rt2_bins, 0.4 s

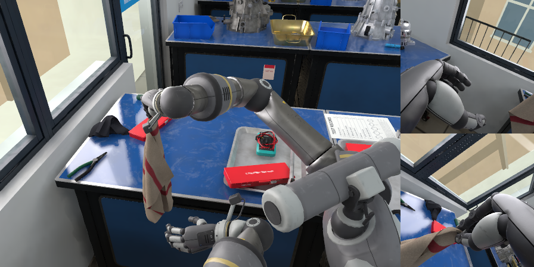R 771 -234 372, 14 -44 -89, 72 -57 40, 0, tips 14 30 105, 20 40 105, 5 40 105, -9 36 47, -18 35 42. L 650 -28 191, 62 -63 -47, -74 -66 -9, 50, tips 13 -8 105, 18 -70 106, 3 -71 105, -10 -71 102, -23 -72 92. Camera 502 497 845, 15 -81 -57, -98 -18 0

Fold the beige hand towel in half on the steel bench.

0 128 128 128 128 128 128 255 128 128 128 128 128 128 128 128 128 128 128 128 128 128 128 128 128 128 128 128 128 97 128 128 128 128 128 128 128 128 128 128 128 128 128 128 128
